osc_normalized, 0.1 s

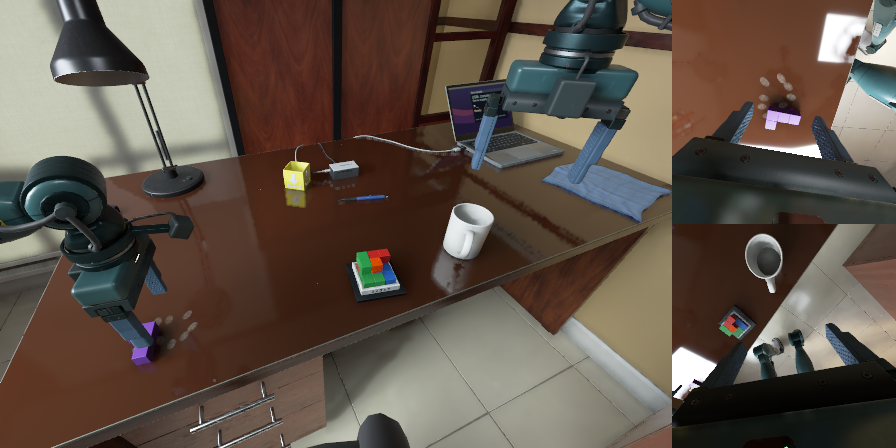R 498 -195 263, -1 0 -100, -19 -98 0, 110. L 327 320 76, 1 0 -100, -93 -37 0, 82. Base. Camera 114 12 443, 78 11 -62, 14 -99 0

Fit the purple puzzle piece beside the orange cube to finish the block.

[0.000, 0.000, 0.000, 0.000, 0.000, 0.000, -1.00, -0.012, 0.025, -0.052, 0.000, 0.000, 0.000, -0.48, 0.000, 0.000, 0.000]
